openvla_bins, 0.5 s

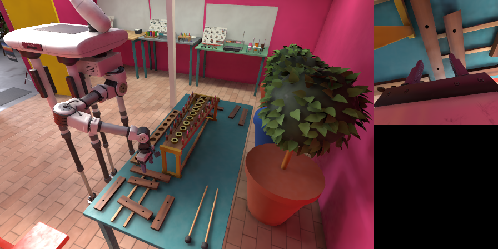R -220 235 1129, -1 82 57, -34 53 -77, 64. Base. Camera 933, 1 -82 -58

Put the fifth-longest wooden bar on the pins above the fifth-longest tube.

128 138 136 128 128 129 148 128 128 128
